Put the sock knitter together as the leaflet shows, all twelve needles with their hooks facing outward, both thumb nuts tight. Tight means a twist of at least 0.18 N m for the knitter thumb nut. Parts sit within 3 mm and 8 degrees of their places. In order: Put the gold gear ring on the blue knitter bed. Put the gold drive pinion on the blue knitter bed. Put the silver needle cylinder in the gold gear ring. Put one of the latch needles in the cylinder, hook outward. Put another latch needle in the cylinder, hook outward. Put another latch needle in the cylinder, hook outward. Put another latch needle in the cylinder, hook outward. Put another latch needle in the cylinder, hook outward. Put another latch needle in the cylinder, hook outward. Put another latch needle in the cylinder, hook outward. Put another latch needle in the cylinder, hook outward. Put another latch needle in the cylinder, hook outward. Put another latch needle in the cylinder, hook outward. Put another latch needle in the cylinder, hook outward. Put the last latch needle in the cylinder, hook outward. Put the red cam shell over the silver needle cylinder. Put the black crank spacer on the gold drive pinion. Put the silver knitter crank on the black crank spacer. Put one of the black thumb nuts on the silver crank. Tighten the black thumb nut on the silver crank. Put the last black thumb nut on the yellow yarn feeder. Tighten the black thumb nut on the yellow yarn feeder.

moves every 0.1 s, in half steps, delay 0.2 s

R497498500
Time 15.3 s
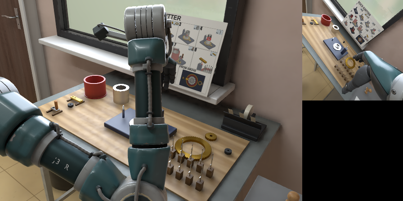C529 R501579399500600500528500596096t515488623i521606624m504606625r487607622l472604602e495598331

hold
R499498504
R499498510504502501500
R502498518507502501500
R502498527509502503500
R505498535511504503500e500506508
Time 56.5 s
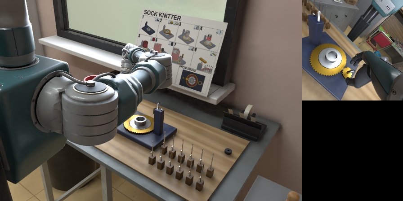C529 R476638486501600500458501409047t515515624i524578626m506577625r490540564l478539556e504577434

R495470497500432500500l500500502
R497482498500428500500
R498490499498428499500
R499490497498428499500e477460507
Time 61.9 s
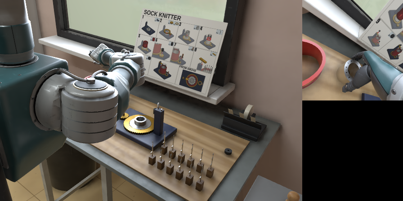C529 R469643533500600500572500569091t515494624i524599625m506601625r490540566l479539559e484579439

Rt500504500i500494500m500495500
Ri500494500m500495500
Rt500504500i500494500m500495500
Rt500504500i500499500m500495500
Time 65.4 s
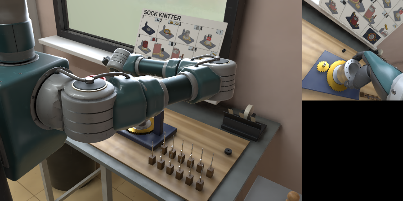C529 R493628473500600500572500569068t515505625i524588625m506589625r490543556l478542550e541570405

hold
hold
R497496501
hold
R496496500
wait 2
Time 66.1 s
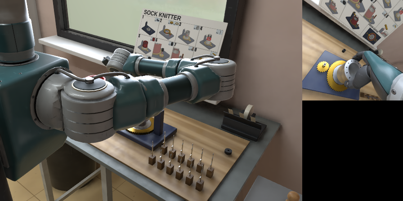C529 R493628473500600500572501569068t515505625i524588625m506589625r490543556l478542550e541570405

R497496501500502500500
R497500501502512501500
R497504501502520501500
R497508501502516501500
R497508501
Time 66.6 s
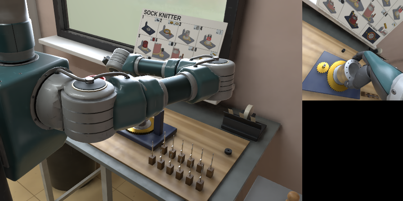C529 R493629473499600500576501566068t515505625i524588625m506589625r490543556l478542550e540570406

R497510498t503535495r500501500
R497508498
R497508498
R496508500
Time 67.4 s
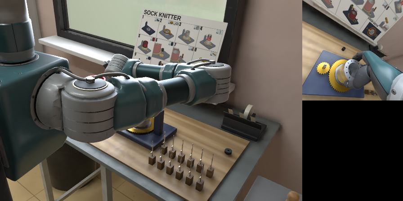C529 R493634473499600501579501562068t515505625i524588625m506589625r490543556l478542551e539573407

R497508498
hold
hold
R497504501t501518499i499490500m500491499
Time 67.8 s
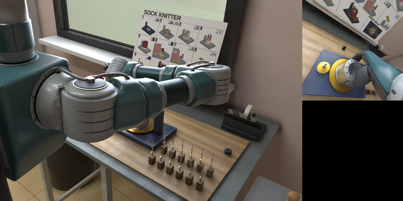C529 R493635473499600501579500562068t515505625i524588625m506589625r490543556l478542551e539574407

R496502500t499500500i500499500m500499500
Rt500499500i500501500m500501500
Rt500499500i500502500m500502500
Rt501499500i500502500m500502500
Rt500498500i500503500m500502500
Rt500492500i500508500m500508500r500498503l500498503
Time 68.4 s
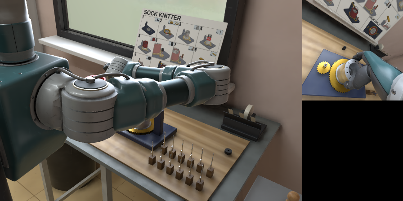C529 R492636473499600501579501562073t515503624i524591625m506591625r490543556l478542551e539574407

Rt500490500i500510500m500511500r500499503l500499503
Rm500508500r500498506l501498506
Rl500499504
R498498499
R498488499r500500502l500500502
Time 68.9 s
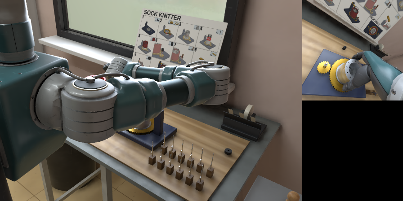C529 R492636473499600501579501562093t515493624i524601625m506601625r490542559l478540554e539574407

R498474499r500500502
R498464499r500500502l501500502
R497462498r500500502
R496472500
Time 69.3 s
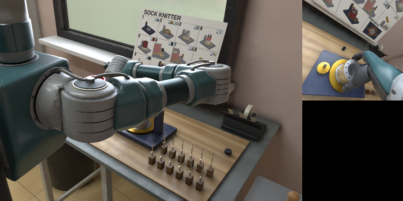C529 R493634473499600501579501562094t515492624i524601625m506601625r490541563l478540558e539573407

Rr500499501l500500501
Rr500499501
R498500499
hold
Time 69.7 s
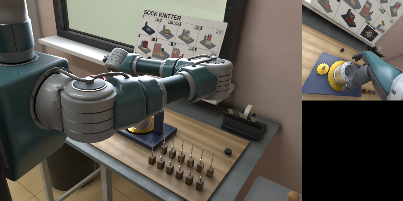C529 R492628473499600501579501562094t515492624i524601625m506601625r490541565l479539559e539571407

hold
Re501508498
hold
R498500499e497500501
Re497492501
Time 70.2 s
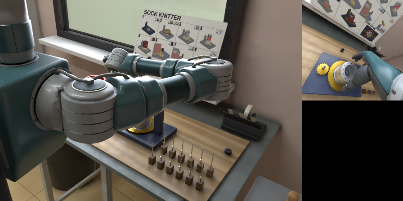C529 R492628473499600501579501562094t515492624i524601625m506601625r490540566l478539559e539571407

Re497488501
R497504498e497486501
Re497482501
Re497482501
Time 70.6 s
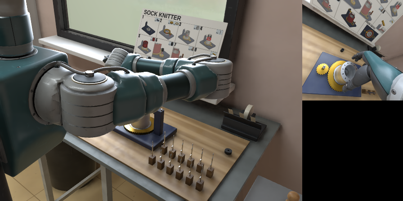C529 R493628473499600501579501562094t515492624i524601625m506601625r490540566l478539559e539570407

Re497482501
R497498501e494482501
Re496482500
Re496480500
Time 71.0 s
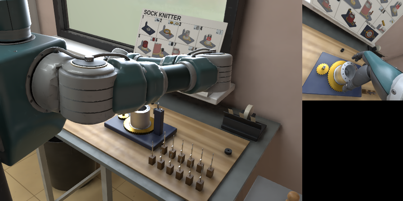C529 R493629473499600501579501562094t515492624i524601625m506601625r490540566l478539559e538566407

Re496480500
Re496482500
R498498499e496484500
Re497488501
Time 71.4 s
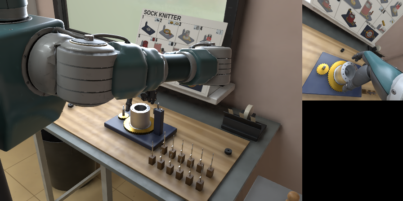C529 R493629473499600501579501562094t515492624i524601625m506601625r490540566l478539559e537562408

Re497492501
hold
hold
R497498498
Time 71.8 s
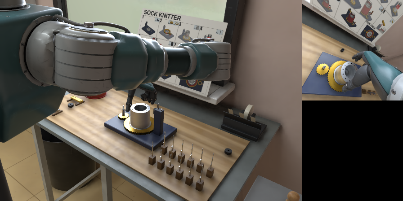C529 R493629473499600501579501562094t515492624i524601625m506601625r490540566l478539559e537559408

hold
hold
hold
R500476496500506500500
R505454489501514498500
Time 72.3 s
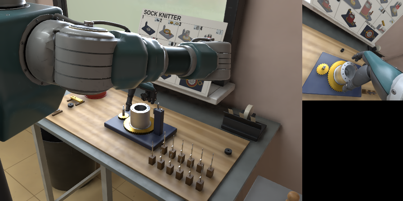C529 R493628473499600501579501562094t515492624i524601625m506601625r490540566l478539559e537559408

R514430471502532497500
R523424453500548496500e507460500
R531436444500562496500e503444507
R535460442500568496500e498436511
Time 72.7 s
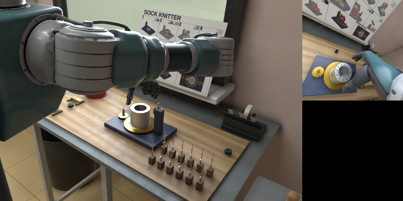C529 R495618469500600502587499549094t515492624i524601625m506601625r490540566l478539559e538556407

R534494439499572494500e495450511
R537520438497572493500
R538536437496574495500e495470508
R539542435496574495500
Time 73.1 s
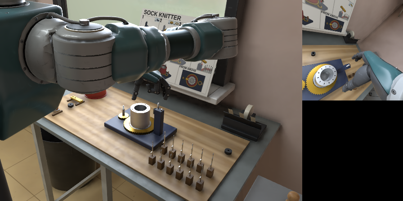C529 R502613457504600502600496503094t515492624i524601625m506601625r490540566l478539559e538545408

R540540438497574493500
R538546437496570495500
R534536446498562496500
R525528457497548498500e498454506
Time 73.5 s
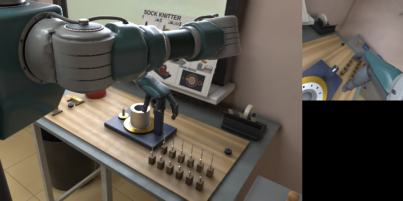C529 R511621444507600497588492453094t515492624i524601625m506601625r490540566l478539559e539544407

R512514474497528498500
hold
R497500498
hold
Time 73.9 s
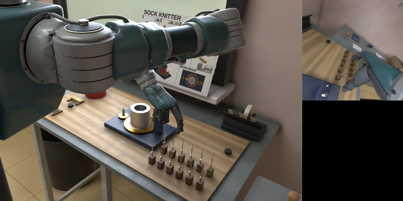C529 R516626437507600494571490431094t515492624i524601625m506601625r490540566l478539559e540541406

hold
R497498501500500500500
Ri499500500m500499500
Rt500499500i497501500m499485499
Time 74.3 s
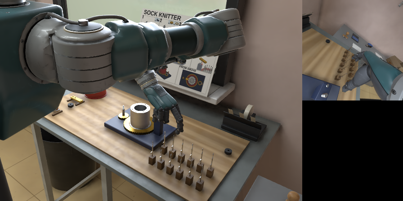C529 R516626437507599493571490430094t515492624i524601625m506601625r490540566l478539559e540541406

R497500498t500497499i494503499m499456484
Rt500496499i493503499m500449464
Ri494503499m501460452
hold
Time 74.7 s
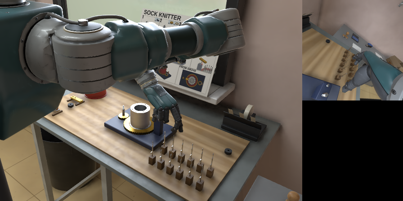C529 R516626437507599493571490430082t515491624i520603625m505571618r490540566l478539559e540541406

hold
hold
hold
hold
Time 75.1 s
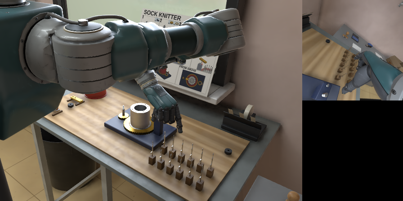C529 R516626437507599493571490430071t515488623i515606624m506543575r490540566l478539559e540541406

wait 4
R497500501t500508501i500490502
R497502501t500513501i500485502
R494504501t500515501i500483501
R494506501t500512500i500488500
Rt500512500i500489500
R497504501t500513500i500487500
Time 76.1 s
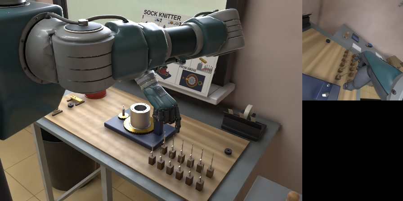C529 R516627437507599493571490430052t515500624i515591626m506543575r490540566l478539559e540541407

R497504501t500513500i500488500
R494506501t500511500i500488500
R494504501t500509500i500488500
R496504500t500508500i500488500
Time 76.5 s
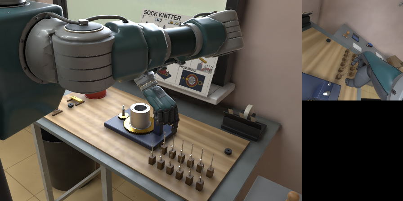C529 R515628437507599493571490430030t515515624i515576625m506543575r490540566l478539559e539542407

Rt500509500i500494500
Rt500504500
Rt500508498i501491497m500500498r500500499l501500499
Rt500501500i500498500m500501500r500501500l501500500
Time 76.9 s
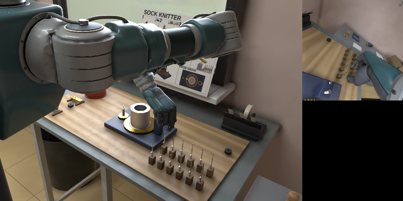C529 R515629438507599493571490430013t515525625i515563626m506543575r490540566l478539559e539543408

Rt500502499i500498499
Rt501512497i502490497m500500499r500500499l500500499
R497508501t500501501i500501501m500499500r500500501l500499500
R497520498t500504499i500497499m500500499r500500499
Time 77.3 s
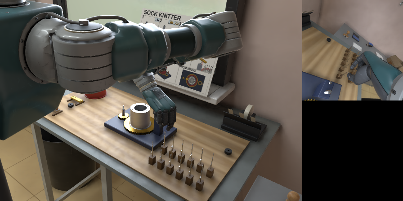C529 R515629438507599493571490430007t515530624i516560625m506544574r490541566l479539559e539543407

R497528498t499495502i498508502m500500501r500500501l500500501
R497528498t500498501i499504501
R497518501
hold
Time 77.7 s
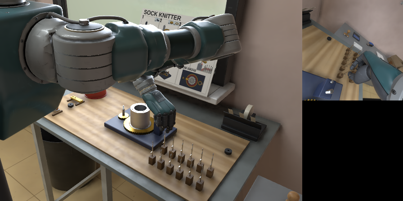C529 R515632437507599493571490430000t515535623i516556624m506543574r490540566l479539559e539545408

hold
R497498498t500502500i500499500
Rt500506500i501495500
Rt500506500
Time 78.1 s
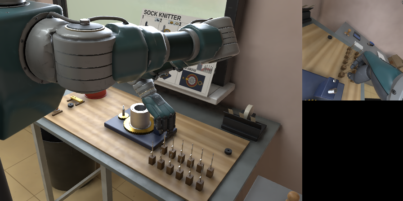C529 R515635438507599493571490430005t515532625i515561625m506543574r490540566l479539560e538547409

Rt500506500i501495500
Rt500505500i500495500
Rt500505500i500495500
Rt500503499i500497499
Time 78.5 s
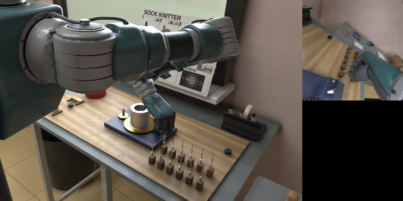C529 R515635437507599493571490430000t515539625i516556626m506543574r490540566l479539560e538547408

Rt500507497i501493497m500500499r500500499l500500499
Rt501511496i502488495m500500497r500500497l500500497
Rt502515494i502489495l501500497
R498494499t502516494i502492496m500500497r500500497
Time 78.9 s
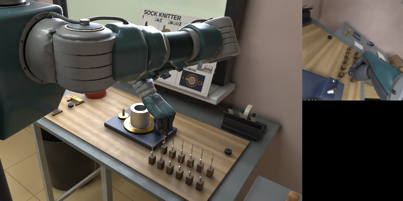C529 R515635437507599493571490430000t515539625i517551625m506543574r490540566l479539559e538546408

R498474499t502515495i501492496m500500497r500500497l501501498
R496448500i501492496m500500497l500500498
R496426500500498500500i501492496m500500497r500500497l500500498
R491416504500492500500i501493496m500500497r500500497l500500498e503434495
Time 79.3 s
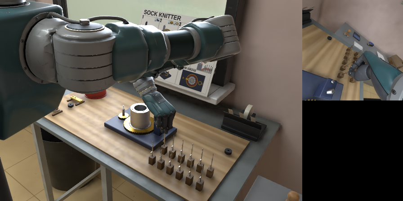C529 R515632438507600493571490430000t515539625i517550625m506544570r490540562l479540556e538545408

R480424513500470500500e485424512
R467438522500446500500t503516494i502491496m500500497r500501497l500501498e475434520
R459458526498428499500t503513495i502489495m500500497l500501498
R460472529498424499500
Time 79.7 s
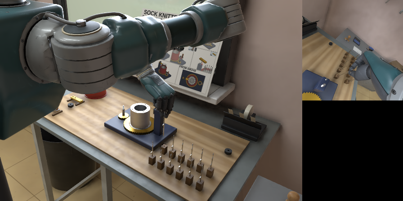C529 R513616439508600494580491441000t515542624i516553625m506544567r491540559l479540553e539533408

R463482528498422499500t502510496i502487495m500501498r499501499l500501499
R465482530501422498500
R468482532501422498500
R470482536501422498500t502512496r500501499e507478485
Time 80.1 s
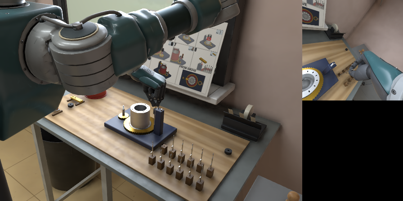C529 R505611446510599498599490491000t515542624i516553625m506544564r490541557l478541552e534525411

R475482539500422500500
R478484538500422500500
R484484540502422501500
R489484540502422501500
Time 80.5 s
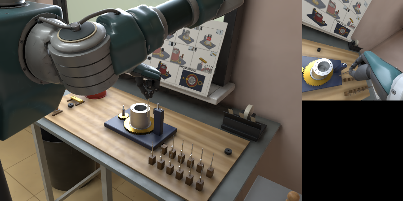C529 R500607454510599504589489545000t515542624i517553625m506545563r490542556l478542551e535520409

R493484541502422501500e539496435
R498486544503422499500e553526425
R503490547502422501500e556548420
R508494548502422501500e545546429
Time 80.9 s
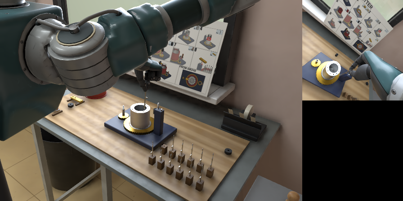C529 R498604462507599509551489585000t515542624i517553625m506545563r490542556l478542551e540516399

R508498548502422501500e528528449
R508502548502426501500e517518470
R507516538503444502500e508520491
R505528525503466502500e504520500
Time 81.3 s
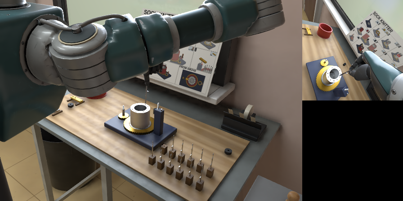C529 R499603472502599511498489599000t515542624i517553625m506545563r490542556l478542551e549523386

R502526508501484503500e503520502
R499510502t503512495r500501499e503512499
Re501502498
hold
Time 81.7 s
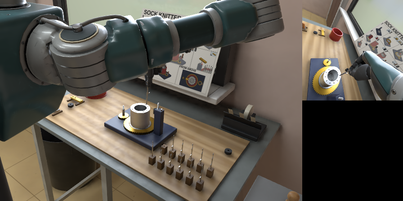C529 R500608477498599512476488596000t515542624i517553625m506545563r490542556l478542551e549526386

hold
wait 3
R496502500
hold
hold
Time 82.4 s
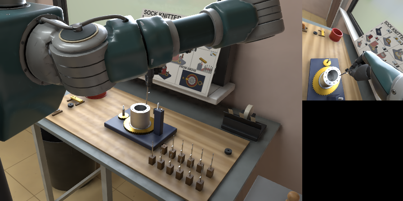C529 R500608476498599512476488596000t515542624i517553625m506545563r490543556l478542551e550527386

hold
R498500496501500498500
R500500493502500494500t503511496
R503502492502500494500
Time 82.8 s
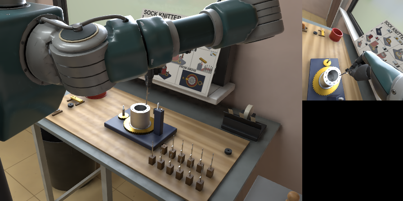C529 R500608477498599512476488596000t515542624i517553625m506545563r490543556l478542551e550527386

R500504496
hold
R496504500
R497504498
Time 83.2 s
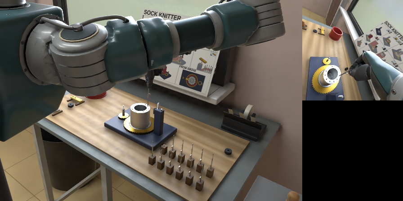C529 R501609476501599513476488596000t515542624i517553625m506545563r490543556l478542551e550528385

R497504498
R497504498
R496504500
R496504500
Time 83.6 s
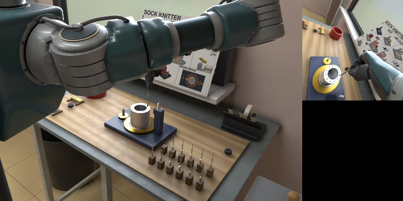C529 R501610476500599513476488596000t515542624i517553625m506545563r490543556l478542551e550529385

R497504501
R498506499
R497508498
R497510498
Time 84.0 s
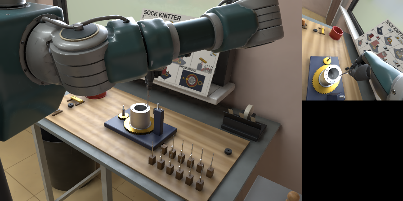C529 R501611476501599513476488596000t515542624i517553625m506545563r490543556l478542551e550529386

R497512501
R497512501
R496510500
R497510498
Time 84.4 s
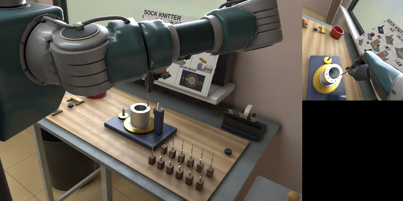C529 R501613476500599513476488596000t515542624i517553625m506545563r490543556l478542551e550531386

R497512498
R498512499
R498510499
R497510498
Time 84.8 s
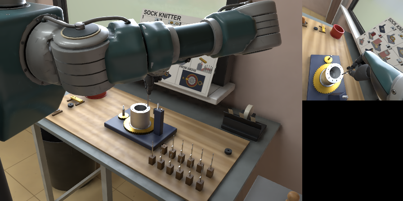C529 R501616476501599513476488596000t515542624i517553625m506545563r490543556l478542551e550533386

R497512498
R497512498
R497510501
R497508501
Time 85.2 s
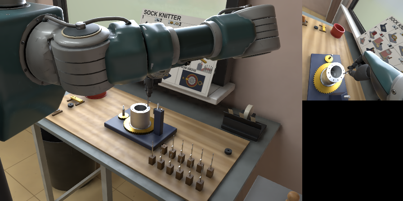C529 R501618476500599513476488596000t515542624i517553625m506545563r490543556l478542551e550535387

hold
hold
R497498498501500498500
hold
